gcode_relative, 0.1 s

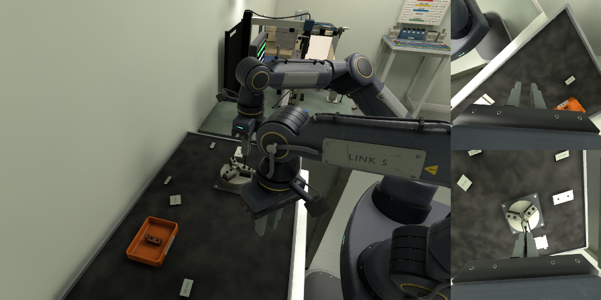R 511 101 1090, 0 0 -100, 8 -100 0, 4. L 348 317 1101, 0 0 -100, 48 88 0, 20. Base. Camera 260 633 1530, 41 -68 -60, -85 -53 3

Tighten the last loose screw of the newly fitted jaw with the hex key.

T1 G91 G1 X0.2 Y0.2 Z-0.8 A-0.1 B0.1 C1.4 S0.1
